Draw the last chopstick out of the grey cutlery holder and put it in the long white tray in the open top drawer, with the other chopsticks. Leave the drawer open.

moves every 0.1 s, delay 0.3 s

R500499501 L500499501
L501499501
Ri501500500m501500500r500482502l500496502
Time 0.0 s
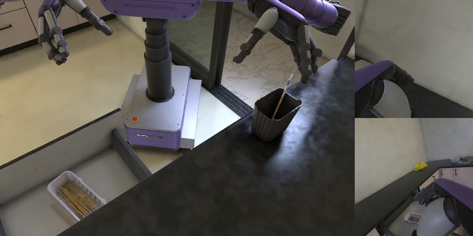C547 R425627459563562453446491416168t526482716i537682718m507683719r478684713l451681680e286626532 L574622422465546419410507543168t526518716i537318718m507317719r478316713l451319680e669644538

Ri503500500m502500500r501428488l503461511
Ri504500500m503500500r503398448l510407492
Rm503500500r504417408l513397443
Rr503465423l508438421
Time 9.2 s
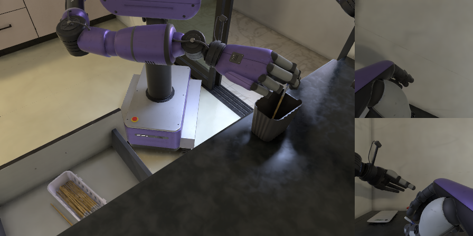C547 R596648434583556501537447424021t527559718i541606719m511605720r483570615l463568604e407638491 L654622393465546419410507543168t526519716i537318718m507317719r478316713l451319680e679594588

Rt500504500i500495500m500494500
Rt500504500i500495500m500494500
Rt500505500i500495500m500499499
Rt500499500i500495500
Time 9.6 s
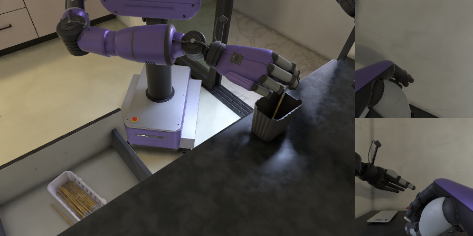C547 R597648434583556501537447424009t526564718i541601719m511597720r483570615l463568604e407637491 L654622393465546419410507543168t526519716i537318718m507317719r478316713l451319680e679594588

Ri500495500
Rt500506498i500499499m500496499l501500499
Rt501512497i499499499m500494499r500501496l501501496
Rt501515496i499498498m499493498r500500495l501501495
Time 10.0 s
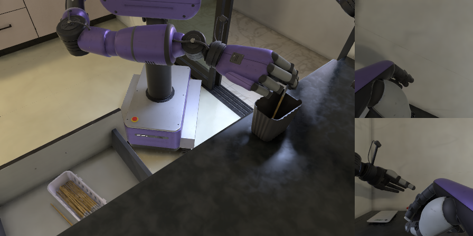C547 R596648434583556501537447424005t526564718i542595720m511596719r483570615l463568604e407637491 L654622393465546419410507543168t526519716i537318718m507317719r478316713l451319680e679594588

Ri499496498r500500495l501501496
Rr499500495l501501496
Rt501511497r499501495l501501496
Rr500501495l501501496
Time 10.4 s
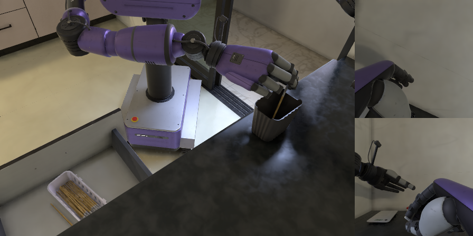C547 R596648434583556501537447424002t526567718i541595719m511595720r483571611l463569600e407637491 L654622393465546419410507543168t526519716i537318718m507317719r478316713l451319680e679594588

R501496504r500501495l500501496
R502492506
R505485510m500493497r499501495l500501496
R507479512
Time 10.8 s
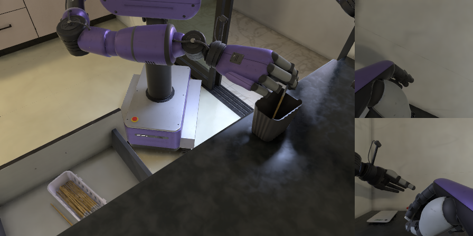C547 R596648434583556501537447424002t526567718i541595719m511595720r483571605l463571595e407637491 L654622393465546419410507543168t526519716i537318718m507317719r478316713l451319680e679594588

R508470515r500502497l500501497e504467499
R508463516e504456499
R508457517r500503498l500501499e507455500
R508457516e507458502
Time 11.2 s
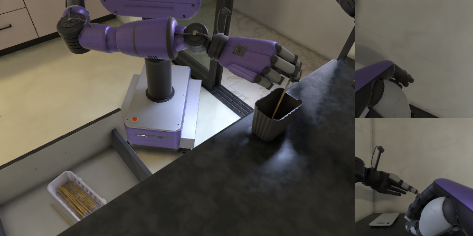C547 R599641437583556501537447424002t526567718i541596719m511594720r482572600l462572590e409635491 L654622393465546419410507543168t526519716i537318718m507317719r478316713l451319680e679594588

R507458513e507458503
R506459511e506452505
R503465508e503456506
R501470505e502467506 Le503514484
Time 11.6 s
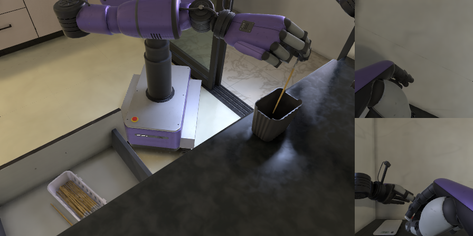C547 R602623443583556501537447423002t527567718i541596719m511594720r483575598l461573589e411618491 L654622393465546419410507543168t526519716i537318718m507317719r478316713l451319680e679594588

R500481503e502484503
Re501496501
hold
hold
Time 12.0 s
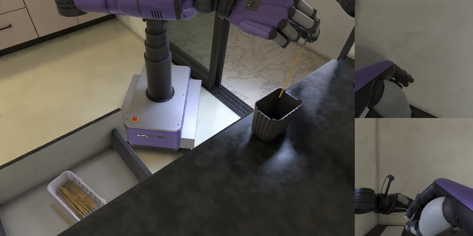C547 R604610446583556501537447424002t527567718i541596719m511594720r483575598l461573589e412600494 L654621393464546419410507543168t526519716i537318718m507317719r478316713l451319680e679594588

R499499503
hold
R497500499500501501500m499493497
R489498493501504503500
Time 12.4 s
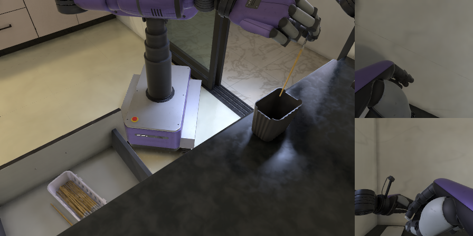C547 R603609446583556501537447424002t527567718i541596719m511594720r483575598l461573589e412598494 L654622393464546419410507543168t526519716i537318718m507317719r478316713l451319680e679594588

R479496487503507506500
R470495482504510509500e487460508
R464496477504511511500e487456510
R459498474504512513500e488459511
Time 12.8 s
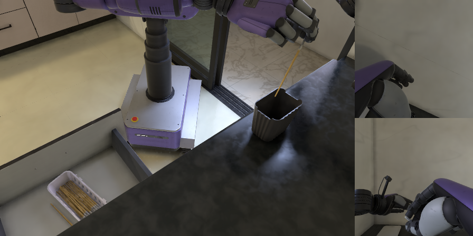C547 R600608443581558498535449422002t527567718i541596719m511594719r483575598l461573589e411597494 L654622393464546419410507543168t526519716i537318718m507317719r478316713l451319680e679594588

R457500474505512513500e491464511
R456500474504512513500e492471510
R456500475504512513500e494477509
R455502475504512513500e495483507
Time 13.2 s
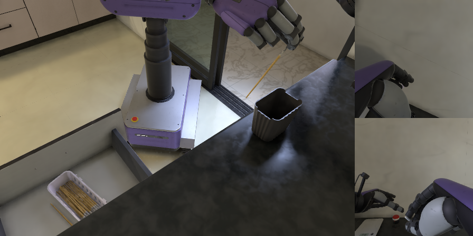C547 R584608431572569489526458413002t527567718i541596719m511594719r483575598l461573589e405581497 L654622393464546419410507543168t526519716i537318718m507317719r478316713l451319680e679594588

R455502475504512512500e496489505
R455504475503512511500e498493503
R455506476503511511500e496504498
R455506476503511510500e495514493
